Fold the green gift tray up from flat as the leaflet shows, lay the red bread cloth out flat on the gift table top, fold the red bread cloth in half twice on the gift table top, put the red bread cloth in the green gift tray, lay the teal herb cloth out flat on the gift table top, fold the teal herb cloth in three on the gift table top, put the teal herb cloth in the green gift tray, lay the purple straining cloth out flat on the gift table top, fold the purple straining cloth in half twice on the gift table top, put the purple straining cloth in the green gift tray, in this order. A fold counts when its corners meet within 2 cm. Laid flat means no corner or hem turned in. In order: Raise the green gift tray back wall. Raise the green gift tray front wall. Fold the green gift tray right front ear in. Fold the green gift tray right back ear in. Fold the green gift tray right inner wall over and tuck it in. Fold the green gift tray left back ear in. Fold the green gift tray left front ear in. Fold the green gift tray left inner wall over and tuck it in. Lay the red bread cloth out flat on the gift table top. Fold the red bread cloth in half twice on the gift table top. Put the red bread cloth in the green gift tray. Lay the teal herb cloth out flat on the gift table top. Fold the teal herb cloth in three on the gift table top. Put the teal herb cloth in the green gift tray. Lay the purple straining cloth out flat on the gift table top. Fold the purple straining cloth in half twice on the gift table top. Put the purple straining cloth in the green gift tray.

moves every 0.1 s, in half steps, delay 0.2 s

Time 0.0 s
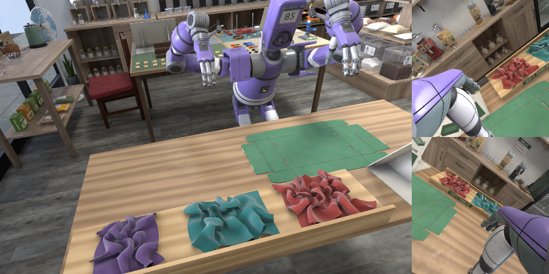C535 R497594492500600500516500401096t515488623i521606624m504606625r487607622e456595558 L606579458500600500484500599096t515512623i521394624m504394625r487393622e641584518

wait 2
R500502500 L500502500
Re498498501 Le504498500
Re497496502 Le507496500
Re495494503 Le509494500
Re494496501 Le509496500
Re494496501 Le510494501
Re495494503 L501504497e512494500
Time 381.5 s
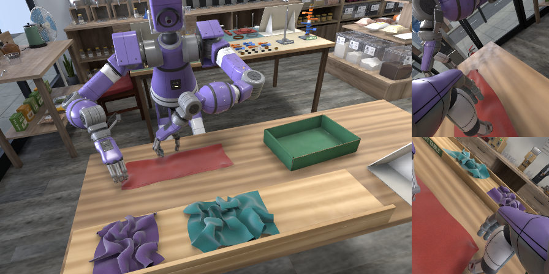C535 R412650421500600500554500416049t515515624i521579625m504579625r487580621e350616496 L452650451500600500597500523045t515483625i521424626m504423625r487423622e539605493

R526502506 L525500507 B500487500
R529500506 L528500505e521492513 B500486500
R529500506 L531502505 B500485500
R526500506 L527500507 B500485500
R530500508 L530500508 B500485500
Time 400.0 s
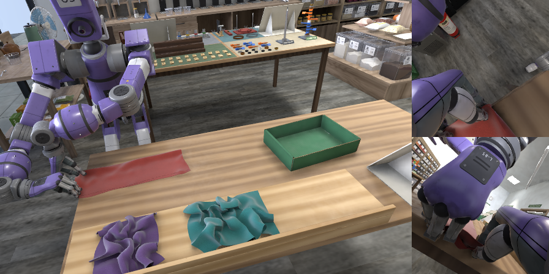C535 R372660411563576515574435516000t515536626i521550625m504548625r487547622e303632465 L365660432562577514575437517001t515463626i522446627m504449626r487451623e418598462

R517464502496500516500 L516466507497500515500t503477492i498515494m501507497
R524454502495500519500 L526458508496500521500
R530452504494500522500 L530452508494500522500m501507496
R533452506495500524500 L531454510495500524500
R538450506494500526500 L536452511496498525500i500515494
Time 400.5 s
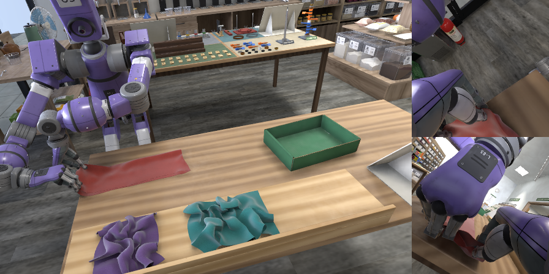C535 R374653411554583513581444518000t515536625i521550626m504548625r487547622e301629463 L368653434555583512581444518000t513463625i521449626m504449626r487450623e431596462

R545448506492500530500 L542450513495498528500
R549448509491500528500 L544452512494500529500e587496531
R549450509492500530500 L547454514495500531500i496512495
R552456510492500530500 L552460514495500531500
R554462510494500529500 L555466515495500528500
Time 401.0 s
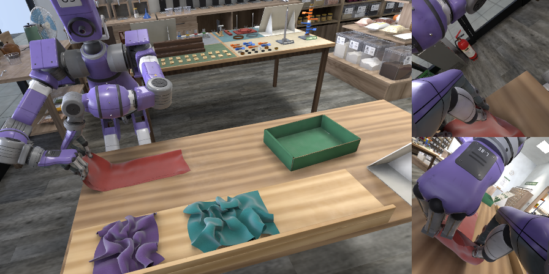C535 R384640413531595507593469521000t515537625i521550626m504548625r487547622e304621456 L378639436531595506592469521000t512462625i524452625m504448626r487450623e452595467

R556464509494500529500 L556466514494500529500
R544470509493500525500 L544474512495500524500
R523484503e522474485 L523488508500500512500
hold
hold
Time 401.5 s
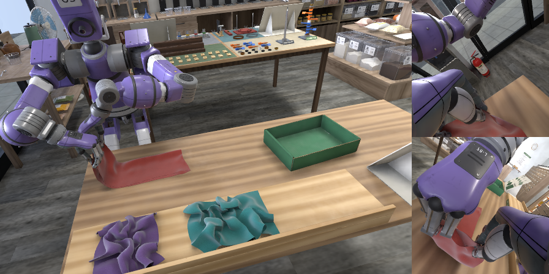C535 R397630416505600501597495522000t515537625i521550626m504548625r487547622e317610446 L391630440505600500597495522000t509462625i520451625m504448626r487450623e473598481

R499500498
hold
hold
hold
hold
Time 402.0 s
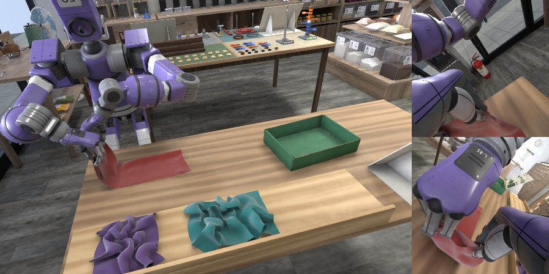C535 R398629416503600501597496522000t516537625i521550626m504548625r487547622e317609445 L392629440503600501598496522000t509462625i520451625m504448626r487450623e474598482

B500502500
B500506500
B499511500
B499517500
B499523500
B498527500
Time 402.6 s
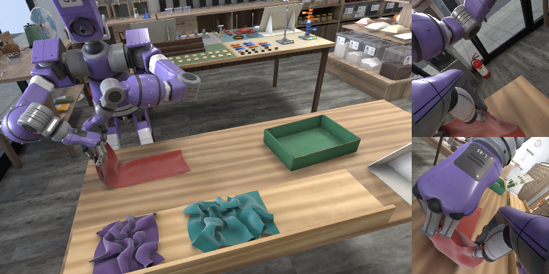C535 R400629417504600501597496522000t516537625i521550626m504548625r487547622e319609446 L394630440504600501597496522000t509462625i520451625m504448626r487450623e476598483

B498530500
B498532500
B498535500
B498537499
B498537499
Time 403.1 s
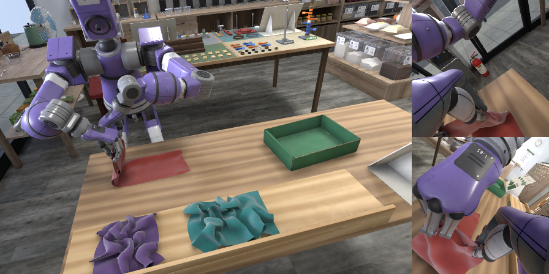C535 R412629420504600501597496522000t516537625i521550626m504548625r487547622e333609450 L406629444504600501598496522000t509462625i520451625m504448626r487450623e490598487

B498536500
B498534500
B498531500
B498528500
B498525500
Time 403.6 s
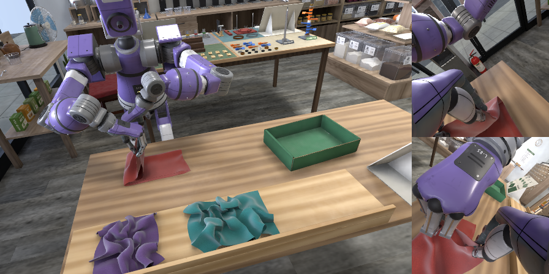C535 R431629426503600501597496522000t516537625i521550626m504548625r487547622e352609455 L425629449503600501598496522000t509462625i520451625m504448626r487450623e509598492

B499521500
B499516500
B499510500
B500505500
hold
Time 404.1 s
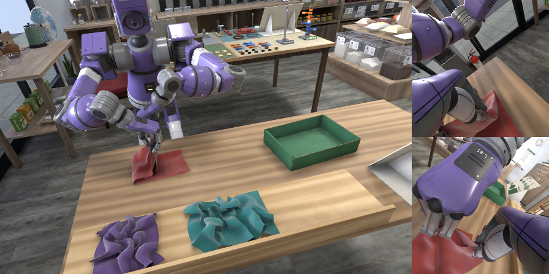C535 R445629430503600501598497522000t516537625i521550626m504548625r487547622e364609459 L439629453503600501598497522000t509462625i520451625m504448626r487450623e521598496

hold
hold
hold
R500500500 L500500500500500500500
hold
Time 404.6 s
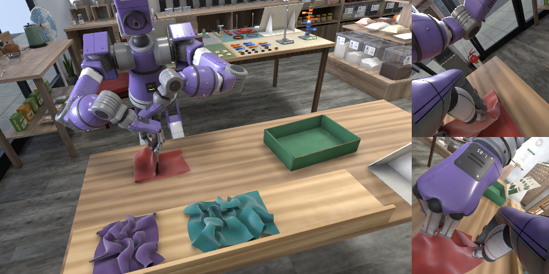C535 R446629430503600501598496522000t516537625i521550626m504548625r487547622e365609459 L440630454503600501598496522000t509462625i520451625m504448626r487450623e522598496

R505508501499500505500 L506508503499500505500
R523528508497500518500 L525526511496500516500
R539544512493500527500 L542542517494498526500
R546550515493500532500 L549550521495498531500
R543550515493500532500 L546550520493500532500
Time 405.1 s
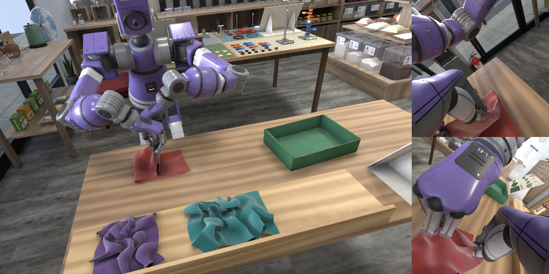C535 R448632431498600500598502522000t515537625i521550626m504548625r487547622e368609459 L442631454498600499598502521000t509462625i520451625m504448626r487450623e525601500

R539550512492498530500 L541552516494500529500r501504498
R539548512493498527500 L540552514495500528500
R539546512493500527500 L540552514495500528500
R535542510493500525500 L537548513493500525500
R527534507494500517500 L527538510497500518500
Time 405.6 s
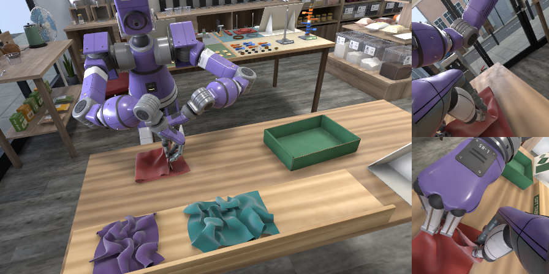C535 R457644434472596494593528522000t516537625i521550626m504548625r487547622e385607458 L452643458473596494594528521000t509462625i520451625m504448626r487449623e535611522

R516526504495500512500 L518530508498500513500
R513524502497500511500 L515528505498500513500
R513520502498500508500 L512522505499500510500
L506514503r501506497
L502506503
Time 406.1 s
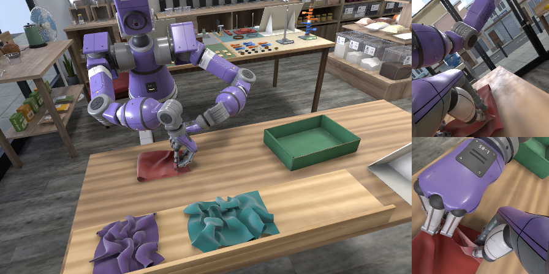C535 R464654437454588490586547519000t516537625i521550626m504548625r487547622e398606460 L459653461454588489586547519000t509462625i520451625m504448626r487450623e536617532

R497500499500500500500
hold
R499500498
hold
hold
hold
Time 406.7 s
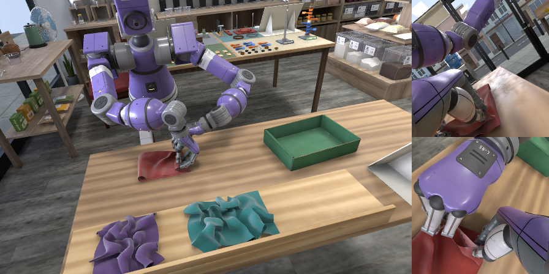C535 R465655437452587490585549519000t516537625i521550626m504548625r487547622e400606461 L460654461453587489585549519000t509462625i520451625m504448626r486450623e536618533

R502504499 L501508502
R505510497500498500500 L501512502501500502500
R508512498499498503500e510494501 L501514502
R508512498e509490500 L501514502e501500502
R508510498e509490500 L501514502501500502500e501498502
R505512497500500500500e507492500 L501514502
R502510496 L501512502
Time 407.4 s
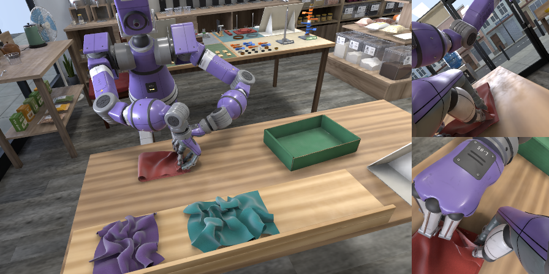C535 R467657437451587489584550519000t516537625i521550626m504548625r487547622e402605461 L460656461452587489585549519000t509462625i520451625m504448626r486451622e536619533

hold
hold
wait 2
R495498496 L494502501
R493496495t501519493i499490496m500496498r500501500e489492493 L491500500t507481494i500510496m500506497r501503499
R490494494t500509497i500499499m500504499r500507500e486490492 L488498500t506492497i501499499m500499498r501496499
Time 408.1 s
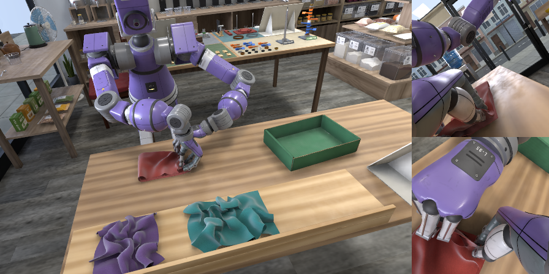C535 R468659437451586489584550519000t516536626i521550625m504548625r487547622e404604462 L461657461451587489584550519000t509462625i520451625m504448626r486451622e535619533

R488494495t499505498i500503500r500506500 L489498501t506496499i501497500m500500499
R491494496t499499499i500509500m500511500r500508499 L491496500500500500500t506502499i501490500m501493499r501492499
R494494497t499503499i500508501m500505501r500503500 L493496500t507498499i501492500m500498500r501496500
R503496501t500497499i500511498m500507501r500507500 L503496501t506504499i501488498m500493500r500493500
R514498504501500497500t500499500i500503499m500501500r500503501 L514498504501500497500t502502500i500495499m500498500r500498500
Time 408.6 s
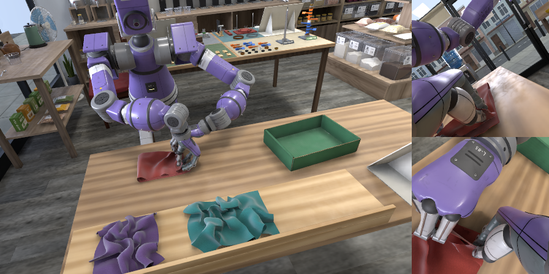C535 R465657436451586489584550519001t515537625i521553626m504553625r488553621e401602460 L459656460451587489584550519001t512463625i521448626m504446625r487446621e535619533

R520498507502500496500t500493500i500505499m500506500r500508500 L519500505t499507500i500494500m500493500r500493500
R520496507502500496500t500496501i500501501m500503500r500504500e512490500 L519498505501500497500i500498501m500496500r500496500
R519496505501500497500t500492500i500506500m500508500r500508500e512486500 L518498503502500496500t499509500i500493501m500491500r500491500
R518496503500500496500t500489500i500510500m500511500r500511500e507486500 L518496503501500495500t499511500i500490500m500490500r500490500
R515492503503500485500e484492493 L515494503503500485500
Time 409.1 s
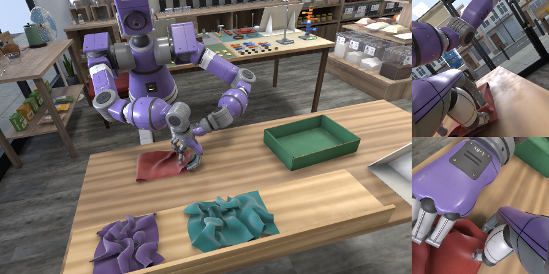C535 R469656437453588490585548520014t515533624i521562625m504561625r487562622e403601460 L462656461453587489585549519016t516468624i521437625m504438625r488437622e537617534

R508488502506500474500e460504486 L508490502507500475500i500495500r500495500
R502486499508500470500 L504484500508500470500
R502486499508500470500 L504484500507500468500
R503486501507500468500 L505486501505500469500
R503486501506500471500 L504486502506500471500
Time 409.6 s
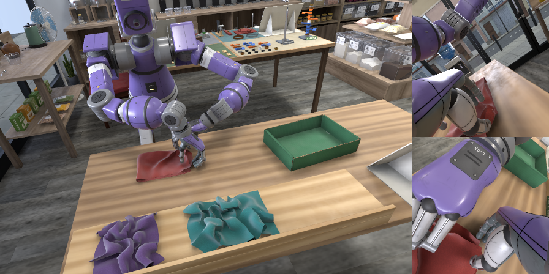C535 R473654438467594493592534521035t515522624i521572625m504572625r487573622e398601459 L466653462467594493592533521036t515479624i521428625m504428625r488427622e539612532

R501492502505500481500 L503490501503500482500
hold
hold
L500500500
R500500500499500503500 L499500498499500503500t500503500i500497500m500497500r500497500
